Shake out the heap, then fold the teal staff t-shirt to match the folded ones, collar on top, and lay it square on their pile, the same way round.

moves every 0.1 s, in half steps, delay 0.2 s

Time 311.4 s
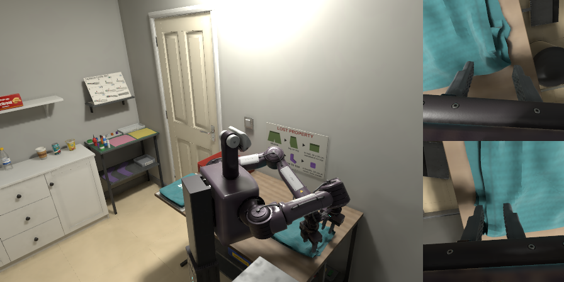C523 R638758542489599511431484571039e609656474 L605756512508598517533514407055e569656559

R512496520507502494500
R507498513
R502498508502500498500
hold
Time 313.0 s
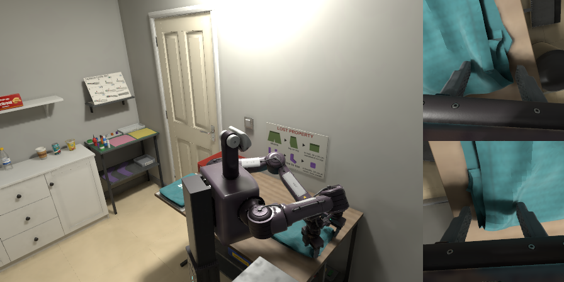C523 R643768547494598519432482571064e609665477 L609768515507598517532513406064e571665560

hold
hold
hold
hold
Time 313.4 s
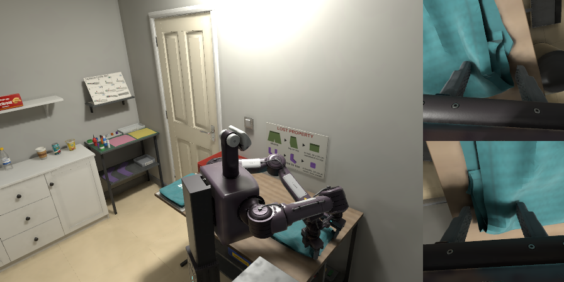C523 R643769547494598519432482571064e609665477 L609769515507598517532513406064e571666560

hold
hold
L498498502
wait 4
R496504501 L496502501
R496508501 L497508503
R498508500 L498510502
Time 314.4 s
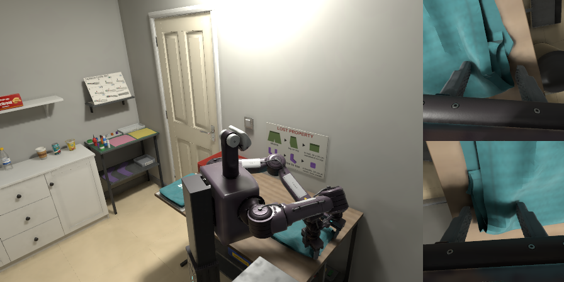C523 R643769547494598519432482571064e609665477 L609769515507598517532513406064e571666560

R498508502 L498510502
R496508501 L498510502
R496508501 L498510502
R496508501 L498506500
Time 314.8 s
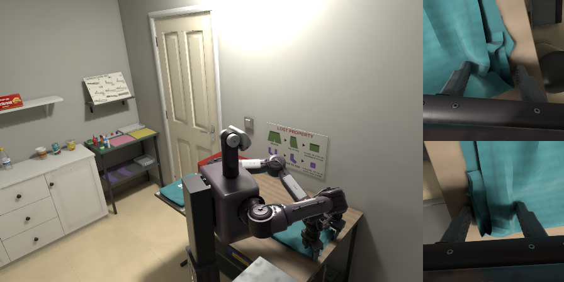C523 R643772548494598519432482571064e609667478 L609772516507598517532513406064e571668560

hold
hold
hold
R496506501500500502500
